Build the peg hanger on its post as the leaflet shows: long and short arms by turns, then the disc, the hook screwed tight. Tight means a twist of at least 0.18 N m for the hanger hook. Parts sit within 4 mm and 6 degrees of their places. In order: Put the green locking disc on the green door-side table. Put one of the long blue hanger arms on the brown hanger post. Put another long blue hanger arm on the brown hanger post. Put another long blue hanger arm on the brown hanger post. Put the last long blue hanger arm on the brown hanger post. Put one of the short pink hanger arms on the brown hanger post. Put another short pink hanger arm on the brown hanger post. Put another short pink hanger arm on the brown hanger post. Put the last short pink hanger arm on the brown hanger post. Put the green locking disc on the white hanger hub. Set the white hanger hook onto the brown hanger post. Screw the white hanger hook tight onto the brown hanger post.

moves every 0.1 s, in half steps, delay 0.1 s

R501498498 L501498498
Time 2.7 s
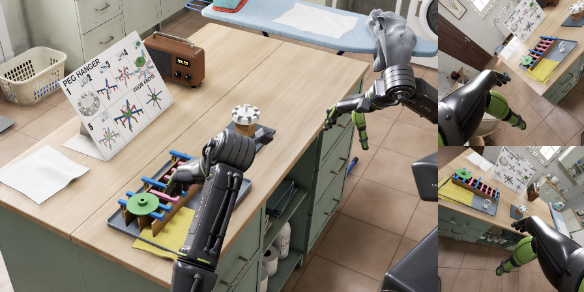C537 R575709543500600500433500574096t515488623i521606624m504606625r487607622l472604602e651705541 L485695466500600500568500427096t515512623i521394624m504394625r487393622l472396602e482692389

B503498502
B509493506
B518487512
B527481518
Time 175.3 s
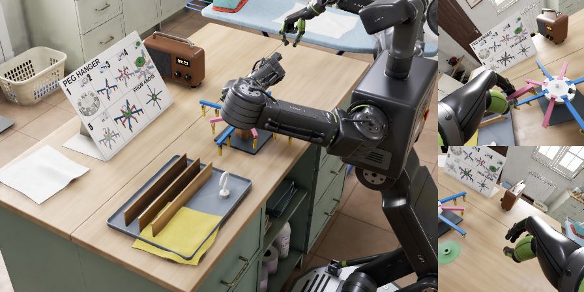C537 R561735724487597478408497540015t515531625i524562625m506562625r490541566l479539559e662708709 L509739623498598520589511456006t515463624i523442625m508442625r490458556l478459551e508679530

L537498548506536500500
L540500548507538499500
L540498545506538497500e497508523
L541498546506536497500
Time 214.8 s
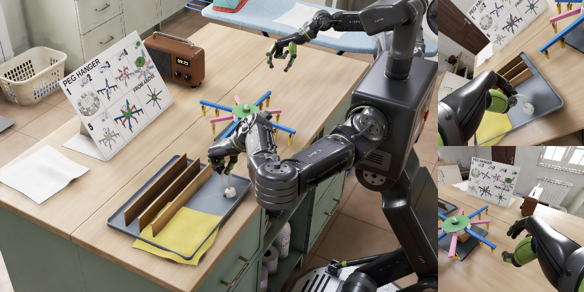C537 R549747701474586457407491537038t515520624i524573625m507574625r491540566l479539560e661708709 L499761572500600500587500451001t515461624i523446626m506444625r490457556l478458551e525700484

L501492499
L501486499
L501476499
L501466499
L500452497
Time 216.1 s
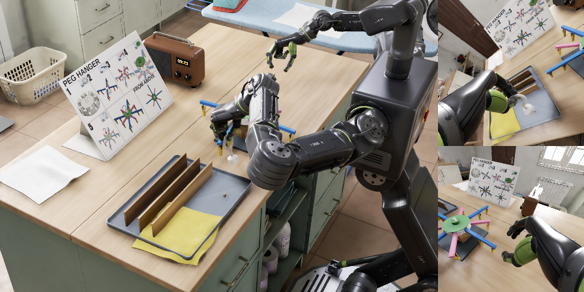C537 R549747701474586457407491537038t515520624i524573625m507574625r491540566l479539560e661708709 L501734580497600502591503459001t515461624i523446626m506444625r490457556l478458551e522688492

Re500494500 L519490570504476507500i499505498m499504498
L521492568503476509500
L521492566503476509500
L522494567503476506500
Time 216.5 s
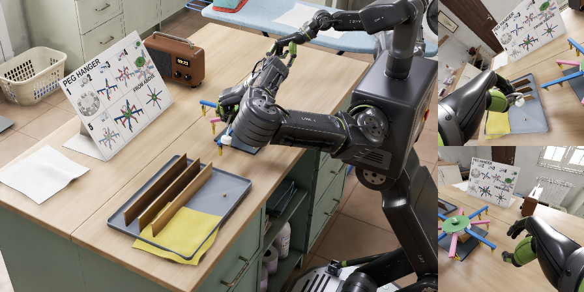C537 R549746701474586457407491537038t515520624i524573625m507574625r491540566l479539560e661707709 L504730595492600502597509475000t515456623i524449624m506448623r490457556l478458551e515675513

L524492569503476506500
L524490569503476509500
L522490567501476507500e517476611
L518492568501476507500
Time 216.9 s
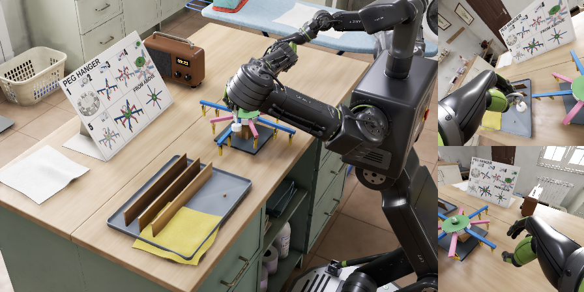C537 R549747702474586457407491537038t515520624i524573625m507574625r491540566l479539560e661707709 L509729610486599502599514494000t515456622i524449624m506448623r490457556l478458551e513668538

L516492570500476508500
L518492568500476508500
L518494563501476507500
L518494566501476507500e546498592
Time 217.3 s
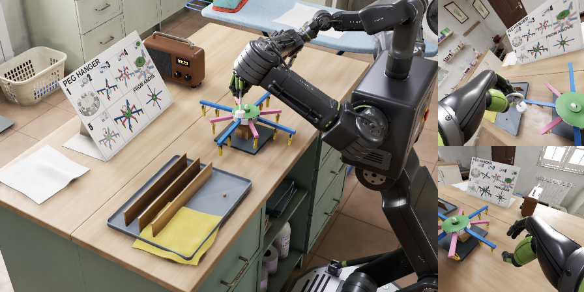C537 R549747702474586457407491537038t515520624i524573625m507574625r491540566l479539560e661708709 L512727626480598498597520512000t515456622i524449624m506448623r490457556l478458551e519666561

L518494568500476508500
L521492568500478508500e546524592
L519494564498478507500e534548586
L514498558498480507500e533552579
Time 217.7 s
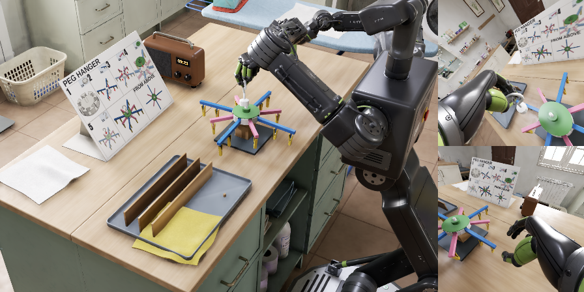C537 R550747702474586457407491537038t515520624i524573625m507574625r491540566l479539560e661708709 L516726641476597494592525529000t515456622i524449624m506448623r490457556l478458551e528668581

L511506547500482506500
L509514530501488504500
L505520514
L503516503
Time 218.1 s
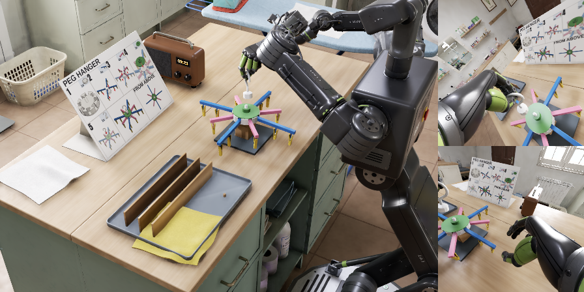C537 R549747702474586457407491537038t515520624i524573625m507574625r491540566l479539560e661708709 L518728653473596489587529541000t515456622i524449624m506448623r490457556l478458551e535677594

L500510497
L499506496500500500500
hold
hold
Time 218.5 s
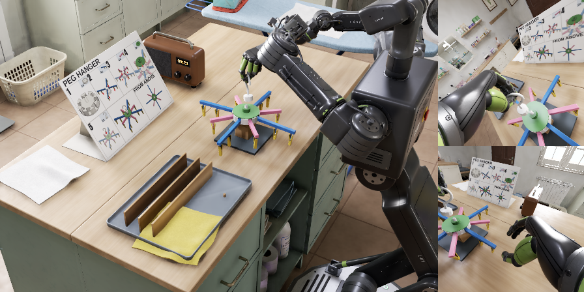C537 R549747701474586457407491537038t515520624i524573625m507574625r491540566l479539560e661708709 L518731653473596489586529541000t515456622i524449624m506448623r490457556l478458551e535679596

hold
hold
hold
L500498494
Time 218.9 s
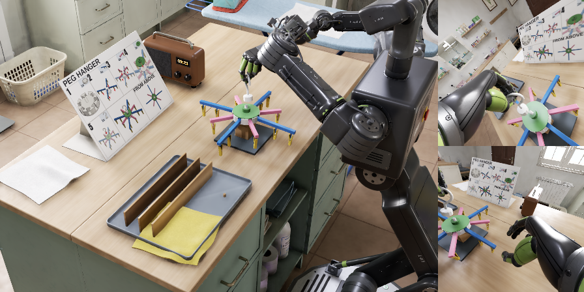C537 R549747702474586456407491537038t515520624i524573625m507574625r491540566l479539560e661708709 L518731653473596489586529541000t515456622i524449624m506448623r490457556l478458551e535679596

hold
hold
hold
L502498496
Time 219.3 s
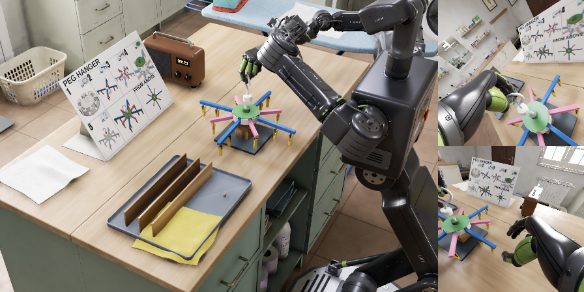C537 R549747702474586456407491537038t515520624i524573625m507574625r491540566l479539560e661708709 L518731653473596489586529541000t515456622i524449624m506448623r490457556l478458551e535679595

L502498496503500500500
L500500494507500502500
L500502494508500503500e490510495
L500506494508500503500
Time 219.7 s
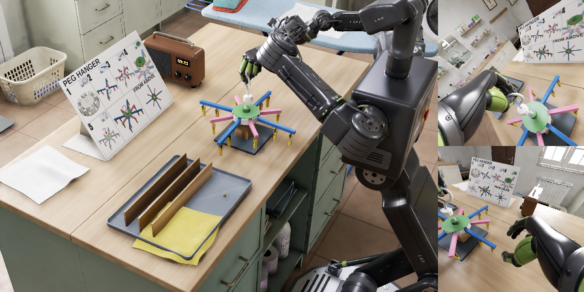C537 R549747702474586456407491537038t515520624i524573625m507574625r491540566l479539560e661708709 L518731653472596491586529542000t515456622i524449624m506448623r490457556l478458551e534679595

L500506494511500503500
L500506494511500503500
L502506493510500502500
L502506493508500503500e487516495
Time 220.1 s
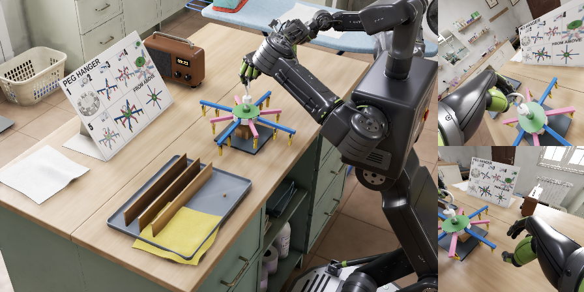C537 R549747702474586456407491537038t515520624i524573625m507574625r491540566l479539560e661708709 L518733653470595498586528544000t515456622i524449624m506448623r490457556l478458551e531680593

L500506494508500503500
L500504494
L500500494504500502500
hold
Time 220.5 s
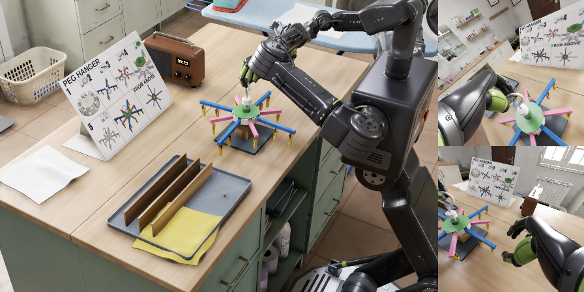C537 R549747702474586456407491537038t515520624i524573625m507574625r491540566l479539560e661708709 L518735652468595504585527545000t515456622i524449624m506448623r490457556l478458551e529682591

hold
L500500497
L500502497
L501504499
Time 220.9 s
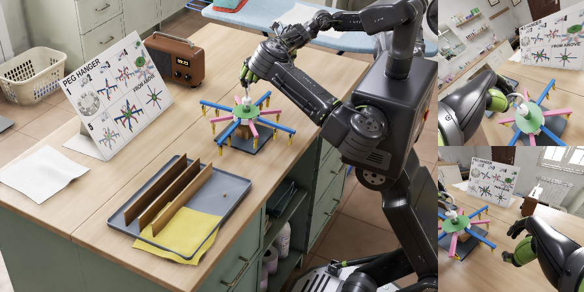C537 R549747702474586456407491537038t515520624i524573625m507574625r491540566l479539560e661708709 L518735652468595505585527546000t515456622i524449624m506448623r490457556l478458551e529682591

L501504499
hold
L502498496
L502498496
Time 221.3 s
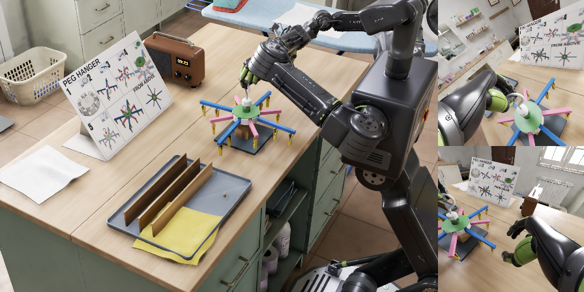C537 R549747702474586456407491537038t515520624i524573625m507574625r491540566l479539560e661708709 L518736652468595505585527546000t515456622i524449624m506448623r490457556l478458551e529683592

hold
hold
hold
L500498497
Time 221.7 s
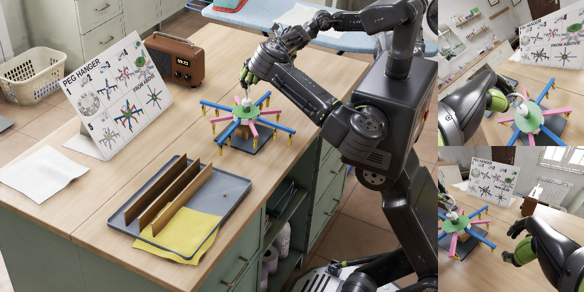C537 R549747702474586457407491537038t515520624i524573625m507574625r491540566l479539560e661708709 L518736652468595505585527546000t515456622i524449624m506448623r490457556l478458551e529683592

hold
L500500497
hold
L500502497
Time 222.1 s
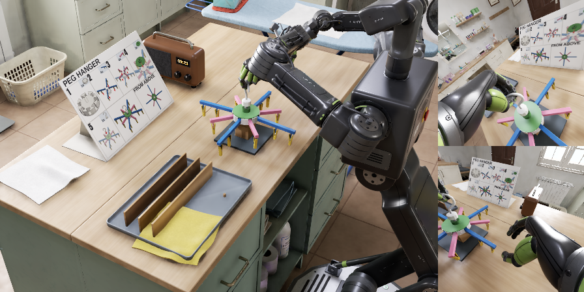C537 R549747702474586456407491537038t515520624i524573625m507574625r491540566l479539560e661708709 L518736652468595505585527546000t515456622i524449624m506448623r490457556l478458551e528683592

L502502496
L502502496
hold
L502500496
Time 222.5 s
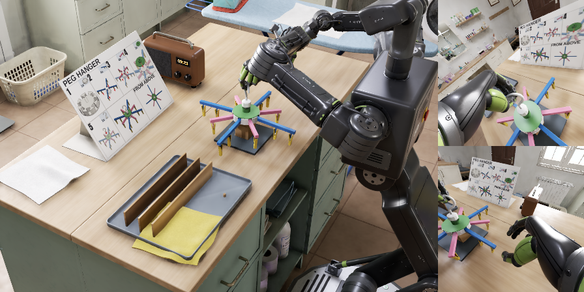C537 R549747702474586456407491537038t515520624i524573625m507574625r491540566l479539560e661708709 L518737652468595505585527546000t515456622i524449624m506448623r490457556l478458551e528684592

L502500496
L500502497
hold
hold
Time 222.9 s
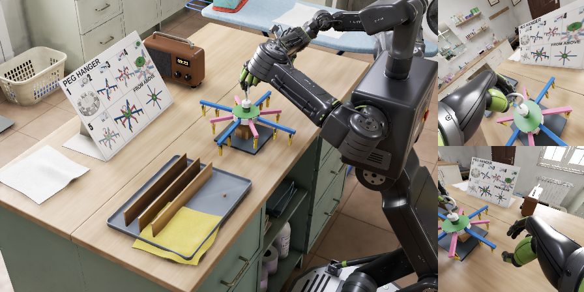C537 R549747702474586456407491537038t515520624i524573625m507574625r491540566l479539560e661708709 L518738652468595505585527546000t515456622i524449624m506448623r490457556l478458551e528684592

hold
L502498496
L502500496
hold
L502502496
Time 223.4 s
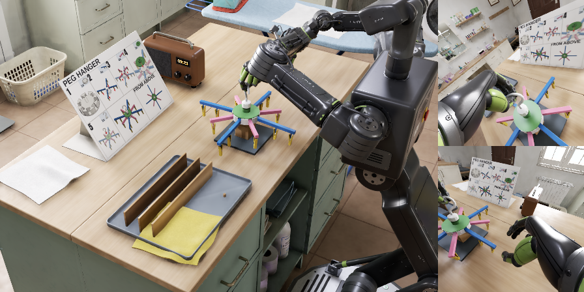C537 R549747702474586456407491537038t515520624i524573625m507574625r491540566l479539560e661708709 L518738652468595505585527546000t515456622i524449624m506448623r490457556l478458551e528684592

L502502496i498505498
L500498497
hold
Lt502490496
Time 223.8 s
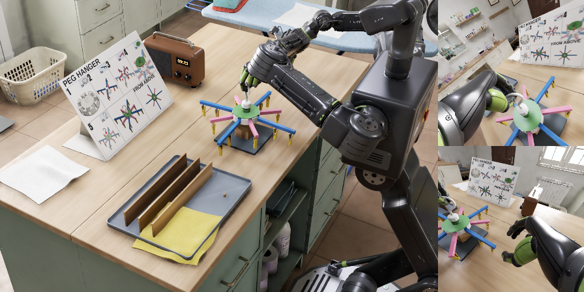C537 R549747702474586456407491537038t515520624i524573625m507574625r491540566l479539560e661708709 L518739652468595505585527546000t515456622i523449624m506448623r490457556l478458551e528684592

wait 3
Lt501494498i499503499m500501500r500500501l500500501
Lt501504500i500495500m501494501r500500503l501501503
Lt500513502i501489501m501489502r500502508l501502507
Lt500515502i501488501m501488502r500502505l501502505
Lm500492501r500501503
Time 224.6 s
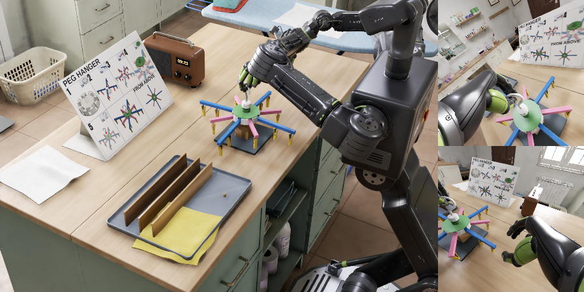C537 R549747702474586456407491537038t515520624i524573625m507574625r491540566l479539560e661708709 L518738652468595505585527546007t515463623i524442625m506441625r490459561l479460556e528684592

Li500496500r500500502l500500502
Ll500500502
Lr500500502
L502496496500502497500r500500502l500500501
L502494496499504493500l500500501e493508496
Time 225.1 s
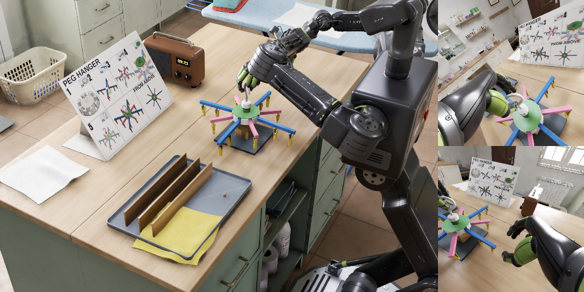C537 R549747702474586456407491537038t515520624i524573625m507574625r491540566l479539560e661708709 L518738652468595505585527546021t515471625i524435625m506435625r490459564l479461559e528684592

L500490497496506487500
L500490497496508482500
L500486497496510479500
L499486499495512477500
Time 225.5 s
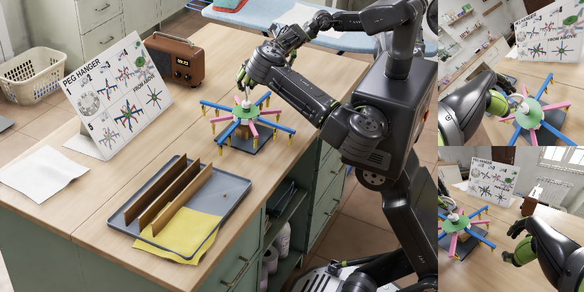C537 R549747702474586456407491537038t515520624i524573625m507574625r491540566l479539560e661708709 L518737652477597504589519541021t515471625i524435625m506435625r490459566l479461559e526685590

L499488499495512477500
L499490496495510480500
L499492496496508484500
L499492499497506489500
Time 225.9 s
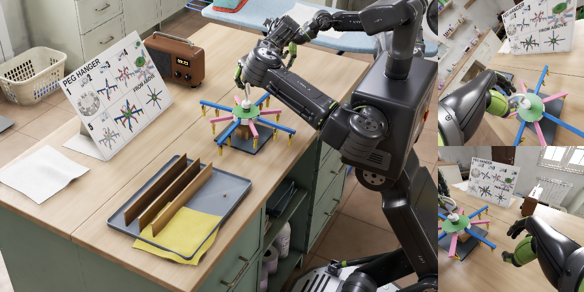C537 R549747701474586457407491537038t515520624i524573625m507574625r491540566l479539560e661708709 L519735652494600501594506533021t515471625i524435625m506435625r490459566l479461559e523684586

L497494497499502493500
hold
L502498496
hold
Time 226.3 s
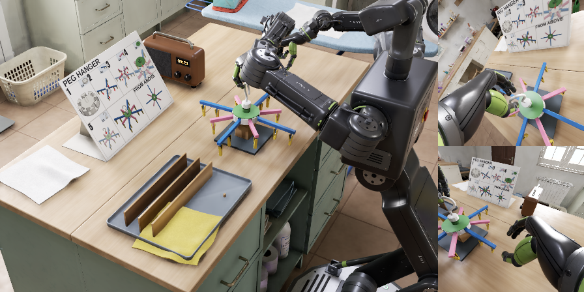C537 R549747702474586456407491537038t515520624i524573625m507574625r491540566l479539560e661708709 L518734652500600500595500531021t515471625i524435625m506435625r490459566l479461559e523685586

hold
hold
L501494499t500497500i500502500m500502500
Lt500494500i500504500m500505500
Li500504500m500505500
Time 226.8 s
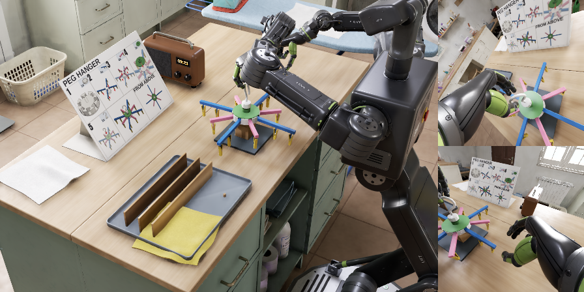C537 R549747702474586456407491537038t515520624i524573625m507574625r491540566l479539560e661708709 L518734652499600500595501531021t515471625i524436625m506435625r490459566l479461559e523685586

Lt500495500i500505500m500505500
Lt500495500i500505500m500505500
Lt500495500i500505500m500505500
Lt500495500i500505500m500505500
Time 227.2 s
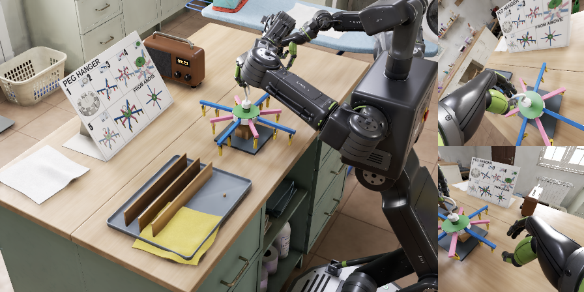C537 R549747702474586457407491537038t515520624i524573625m507574625r491540566l479539560e661708709 L519734652499600500595501531008t515464625i524441625m506442625r490459566l479461559e523684586

Lt500499500i500502500m500501500
Lt500494498i499502499m500503498
Lt501490496i498503498m500504497r500500497l500500497
Ll501500497
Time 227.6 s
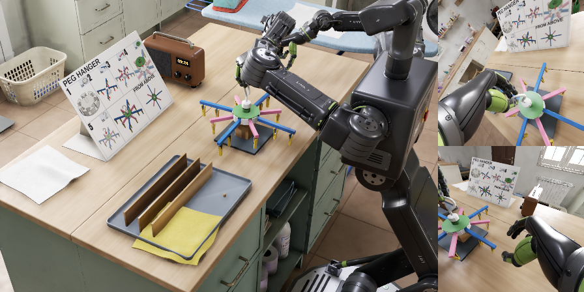C537 R549747701474586457407491537038t515520624i524573625m507574625r491540566l479539560e661708709 L518734652499600500595501531004t515463625i524444626m506443626r490459566l479461559e523684586

Lt501490497i499505499m499506498r500500497
Lr500500497l501499498
Ll501500498
hold
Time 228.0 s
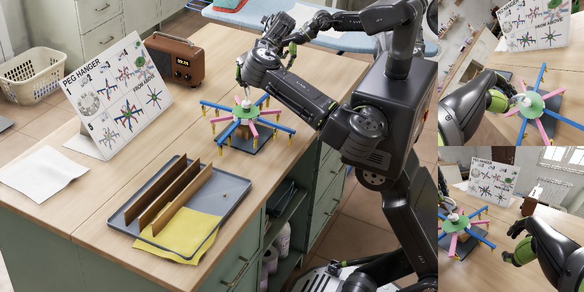C537 R549747702474586456407491537038t515520624i524573625m507574625r491540566l479539560e661708709 L519734652499600500595501531003t515462624i523444626m506444626r490459563l479461557e523684586

Lr500499497l500500498
L502498496500504500500
L502498496500510500500
L502498496500520500500m500505498r500499497l500499498
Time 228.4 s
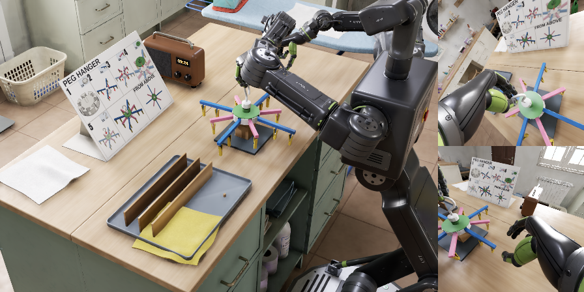C537 R549747702474586456407491537038t515520624i524573625m507574625r491540566l479539560e661708709 L518734652499600500595501530003t515462625i524444626m506444626r490459559l479460554e523684586

L502498496500530500500e491486481
L502498496500542500500e488472470
L503500497501554499500
L503500497501560499500t499490497i499506498m500503498r500499499l500499499
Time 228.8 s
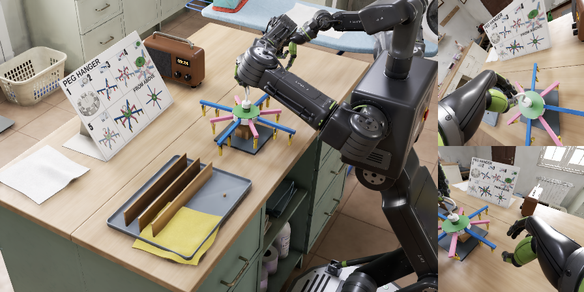C537 R549747702474586456407491537038t515520624i524573625m507574625r491540566l479539560e661708709 L519734652499600500600501503003t516462625i524443626m506445626r490458557l479459552e520681581

L502500496500560500500
L500500497500560500500
L501500499500562500500
L503500497500562500500
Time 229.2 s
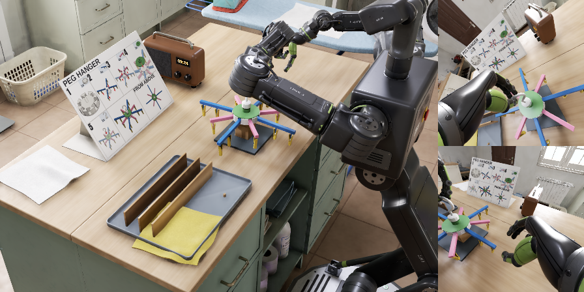C537 R549747701474586456407491537038t515520624i524573625m507574625r491540566l479539560e661708709 L518734652499600500591501458003t515462625i524443626m506444625r490457556l478458551e514682571

L502500496501560499500
L500500497500560497500
L500500497499562499500
L500500497500562500500
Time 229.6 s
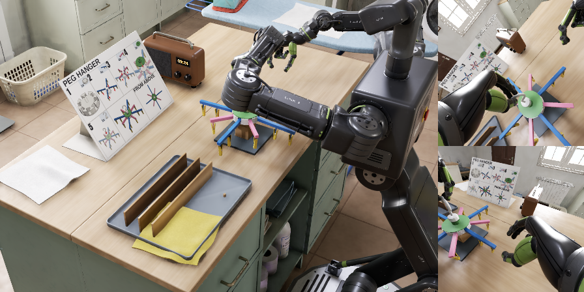C537 R549747701474586456407491537038t515520624i524573625m507574625r491540566l479539560e661708709 L519734652500600500567500426003t515462625i524443626m506444625r490457556l478458551e509686561

L500500497500562500500e488524473
L500500497500560500500
L500500497501560499500
L500500497501562499500
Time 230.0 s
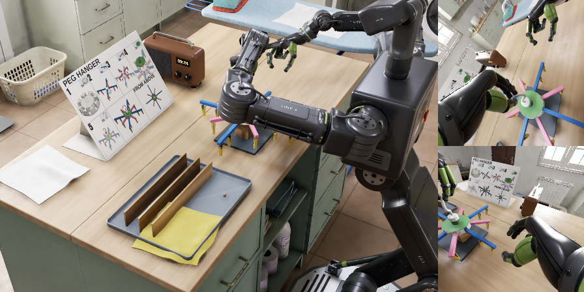C537 R549747701474586457407491537038t515520624i524573625m507574625r491540566l479539560e661708709 L518734652500600500521500402003t515462625i524444626m506445625r490457556l478458551e506692555

L500500497500562500500
L500500497500560500500
L500500497500560500500
L502500496500562500500
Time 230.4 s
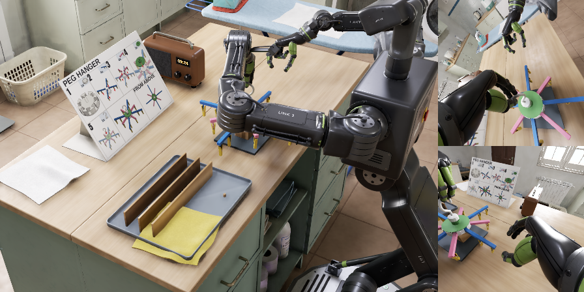C537 R549747701474586457407491537038t515520624i524573625m507574625r491540566l479539560e661708709 L518734652500600500476500403003t515462625i524444626m506445625r490457556l478458551e505699555

L502500496500562500500
L502500496500562500500e511510544
L502500496499562501500
L500500497499562501500e522494559
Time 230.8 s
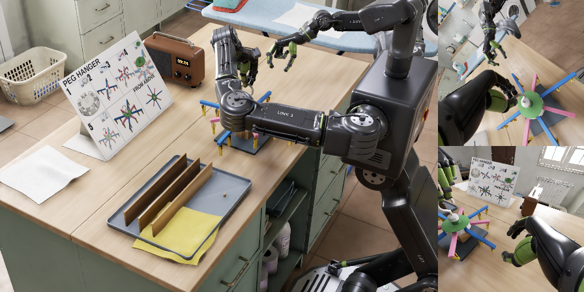C537 R549747702474586456407491537038t515520624i524573625m507574625r491540566l479539560e661708709 L518734652500600500435500424003t515462625i524444626m506445625r490457556l478458551e507703562

L500500497500562500500
L503500497500554500500
L501500499499544501500
L500500497499532501500
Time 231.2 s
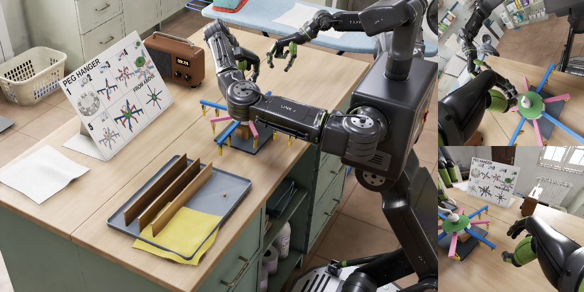C537 R550747702474586457407491537038t515520624i524573625m507574625r491540566l479539560e661709709 L518734652501600500411501454003t515462625i524444626m506445625r490457556l478458551e511703574

L500500497499520501500m500502500
hold
L502498496500502503500
hold
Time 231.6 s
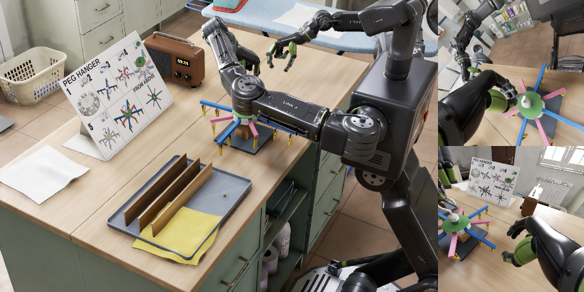C537 R549747702474586457407491537038t515520624i524573625m507574625r491540566l479539560e661709709 L518734653501600499405501469003t515462625i524444626m507445626r490457556l478458551e515702580

L500500497
L500500497500500500500t500491497i499505498
Lt500496499i500502499m500501500
Lt500501500i500499500m500499500
Lt500503500i500497500m500497500
